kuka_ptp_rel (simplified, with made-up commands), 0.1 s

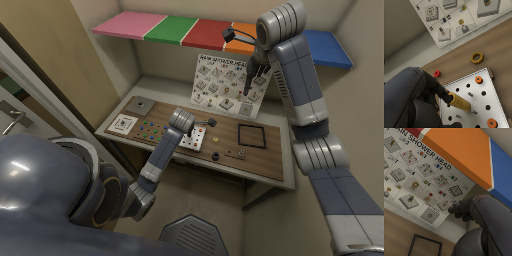R joints -8 76 -36 71 19 -107 40, 592 16 372, 0 0 -100, 100 0 0, 96, tips 15 -12 123, 21 106 124, 4 106 125, -13 107 122, -28 104 102. L joints 17 13 -27 109 -13 -88 28, 482 202 122, 0 0 -100, -94 -35 0, 18, tips 15 -23 125, 16 -70 125, 6 -43 74, -10 -40 66, -21 -39 59. Torso joints 655. Camera 103 29 689, 56 24 -80, 39 -92 0

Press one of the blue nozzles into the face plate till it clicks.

L: PTP_REL {A1 1.22, A2 1.11, A3 1.43, A4 -1.24, A5 0.13, A6 -0.01, A7 -0.14}
